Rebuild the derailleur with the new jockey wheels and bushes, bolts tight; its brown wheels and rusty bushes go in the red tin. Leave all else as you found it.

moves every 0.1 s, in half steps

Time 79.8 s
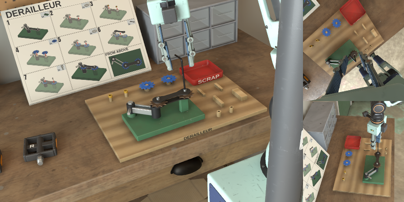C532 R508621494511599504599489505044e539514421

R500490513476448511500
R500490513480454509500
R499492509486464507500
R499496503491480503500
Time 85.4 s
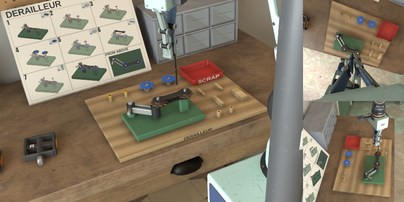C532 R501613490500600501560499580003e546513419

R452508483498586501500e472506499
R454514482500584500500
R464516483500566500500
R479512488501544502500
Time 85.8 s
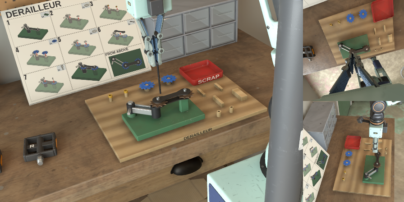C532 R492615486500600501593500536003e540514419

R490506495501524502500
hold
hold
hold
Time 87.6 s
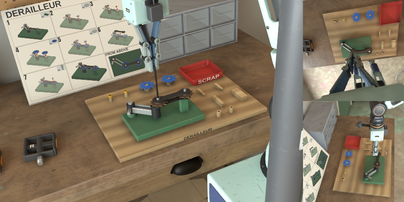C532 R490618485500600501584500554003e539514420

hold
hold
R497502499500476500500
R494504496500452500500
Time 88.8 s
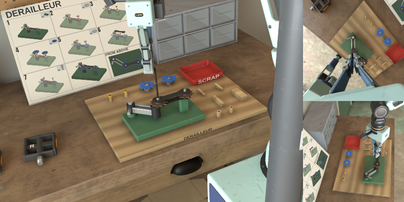C532 R488618482500600501512499599003e541514420

R501502502500516500500
R501502504500530500500
R501502502500524500500
hold
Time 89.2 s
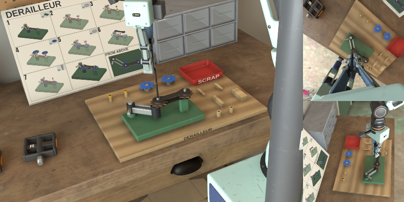C532 R488618483500600501527499596003e541514420

R500502500
hold
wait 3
R492502503497500491500
R487502505494500483500
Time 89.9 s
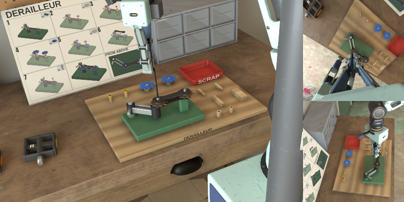C532 R487619483504600499527500596003e539515422

R489502504498500488500
R496502501501500496538
R500500500
hold
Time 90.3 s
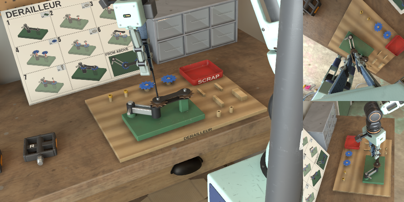C532 R486619484509600498527499596019e535517424

hold
hold
hold
R500500500501502502500
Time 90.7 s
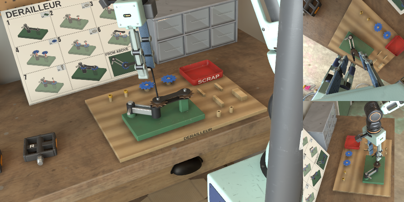C532 R486619484508600499528499596044e535516424

R503504497506516504500
R507508495512532504500
R506510494519544506500
R506510494522554507500
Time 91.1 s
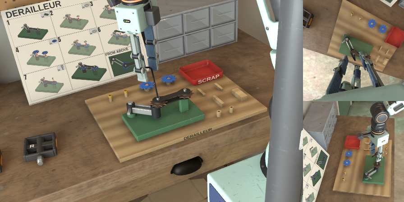C532 R487621483505600508552491585044e538515420

R506512492524560508500
R506514492527562510500
R504514492527566510500
R504514494529568509500
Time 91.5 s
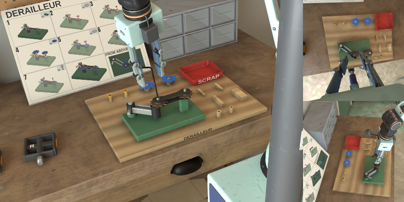C532 R489624481506597525586483547044e542512413

R503514497527566510500
R503514497527566510500
R504514499527564510500
R502514499524558508500
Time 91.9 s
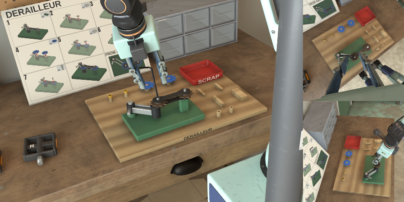C532 R489627480515591539599485498044e538513411

R502510499520550508500
R502508499515538505500e469508492
R503504501510522503500
R500502500503508501460
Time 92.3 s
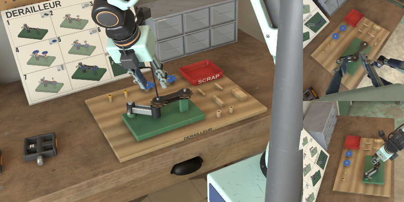C532 R489628480522588543596490473044e532515409

R502500499500502500460
R502500499500500500460
R500500500500500500468
hold
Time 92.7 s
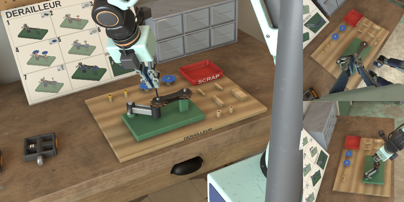C532 R490628480522588543596490473004e532515409

R500500500
hold
hold
R500496500
R500490500
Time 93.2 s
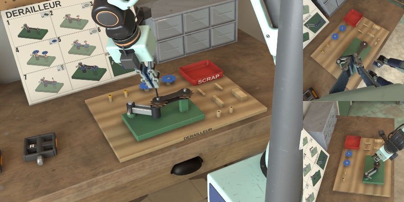C532 R490628480522588543596490473004e532514409

R500484500
R503482501498500501500
R509480507491506503500
R521482518481514507500
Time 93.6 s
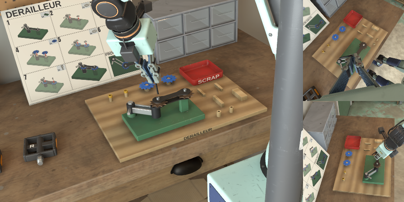C532 R491624481521589540595490471004e535514410

R536490530470522511500
R549498536462528518500
R554504538457530524500
R556508538458530525500
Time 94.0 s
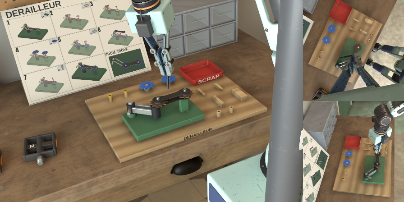C532 R501623488514598511589492456004e537514418

R557510535461530527500
R560512532461530529500
R561514529464528530500
R562516527466528531500
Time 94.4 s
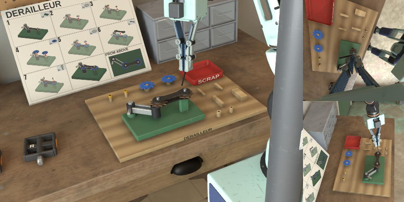C532 R514626495492598480579494439004e538518432

R564520524468530535500
R563526522468530537500
R562536519470528536500
R561546517471528538500
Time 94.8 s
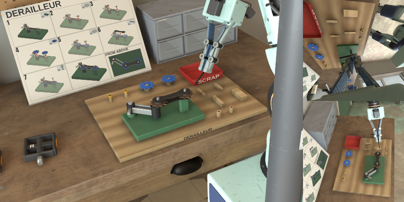C532 R528632500460584463565497424004e546527452

R560560513474528541500
R559570511477528542500
R551572507480526539500
R544566506484522533500
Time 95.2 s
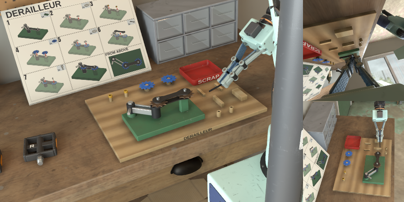C532 R541646503429558461548500412004e562545473

R529550503489514523500
R515534501496508512500
R504516501
hold
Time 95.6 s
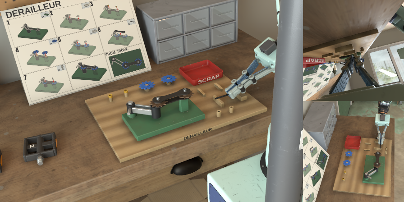C532 R545655503420547464541501409004e570556479

hold
hold
hold
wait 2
R500508500
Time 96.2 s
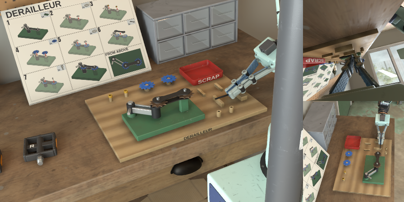C532 R545655503420548464542501409004e570555479

R500516500
R500516500
R500512500
hold
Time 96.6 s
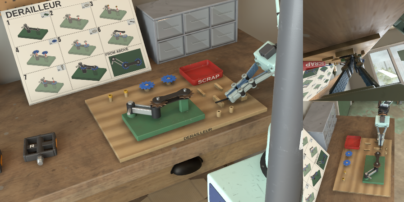C532 R545658503420548464542500409004e570558480

R498502501
R500502500
R500502500498500501500
hold
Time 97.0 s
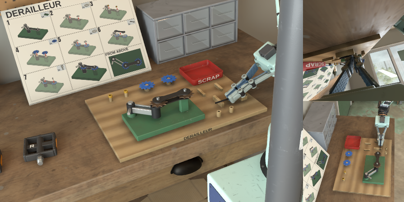C532 R545658503420548463542500409004e570558480

hold
R500500500500500500514
hold
hold
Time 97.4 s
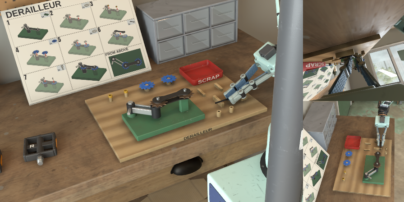C532 R545658503420548463542500409019e570558480

hold
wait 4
R500496500
R500490500
R499484498
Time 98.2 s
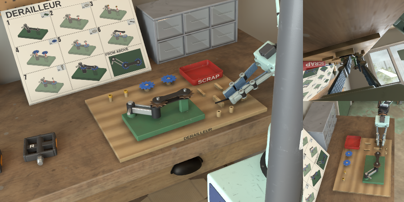C532 R545657503420548463542500409020e570557480

R497480499502502499500
R487468494504506492500
R474456486505514483495e460422453
R449444476509524471500
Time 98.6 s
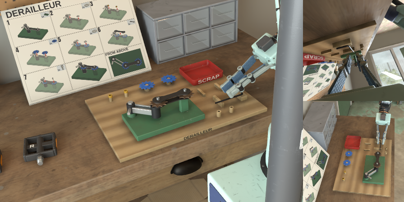C532 R542650502421553469536500407020e566547474

R432440469513534459500
R421442462511538454500
R418448461507540453500
R424464465503538454500
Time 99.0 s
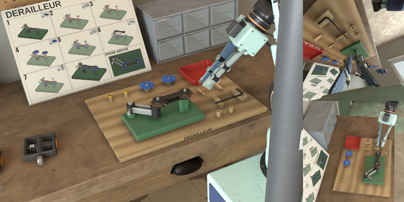C532 R525638494438578495508500400015e552519440

R430480470499534456500
R434488475496532459500
R433492477495532462500
R433496479494532464500
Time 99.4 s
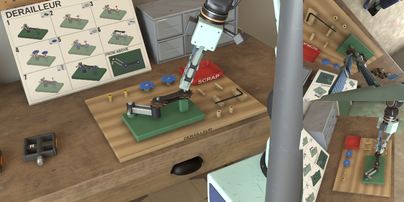C532 R510634488466594506483500401015e549512418

R433498479492532465500
R431498478489534462500
R435500478487532464500
R456506484491524475500
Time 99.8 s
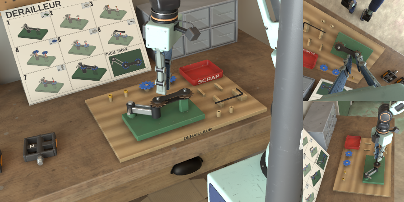C532 R495634483494600503460500408015e536515418

R480510492496512489500
R495506498
R497502499498502501500
hold
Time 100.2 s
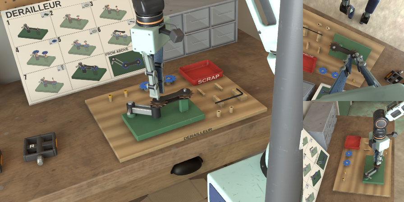C532 R492635482500600501455501411015e531516419

hold
hold
hold
hold
R501508502
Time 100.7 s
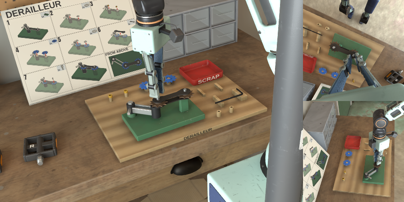C532 R492635482499600501454500411015e531516420

R503514501
R502516499
R500512500
R500508500
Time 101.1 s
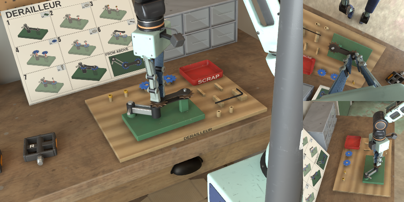C532 R492638482499600500454500411015e530517421

hold
hold
R500500500500500500485
hold
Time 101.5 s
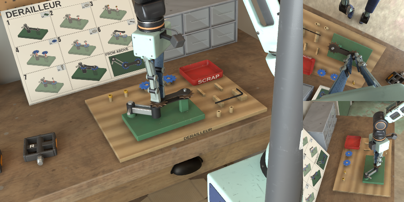C532 R492638482499600500454500411009e530517421

hold
hold
hold
hold
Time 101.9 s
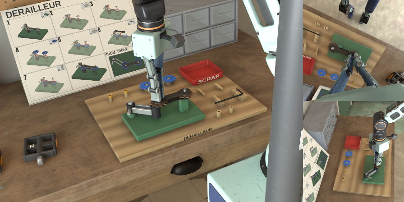C532 R492638482499600500455500411007e530517421

R500500500500450500500
R500500500500400500500
R500500500500382500500
R500500500500384500500
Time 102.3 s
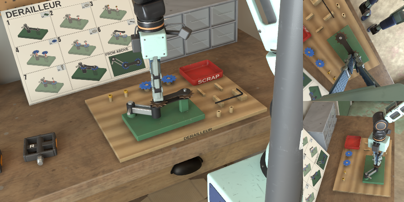C532 R492638482500600501523501403007e532517422

R500500500500382500500
R500500500500382500500
R500500500500382500500
R500500500500386500500
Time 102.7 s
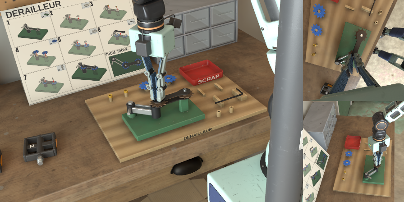C532 R492638482500600501591501458007e535517425

R500500500500384500500
R500500500500384500500
R500500500500380500500
R500500500500382500500
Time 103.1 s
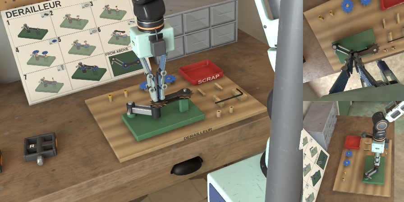C532 R492638482499600501589500545007e538516427

R500500500500384500500
R500500500500384500500
R500500500500384500500
R500500500500384500500
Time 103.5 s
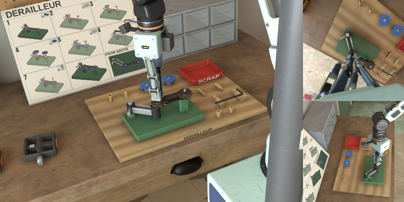C532 R492638482499600501522500598007e541517430

R500500500500382500500
R500500500500382500500
R500500500500382500500
R501500502500384500500
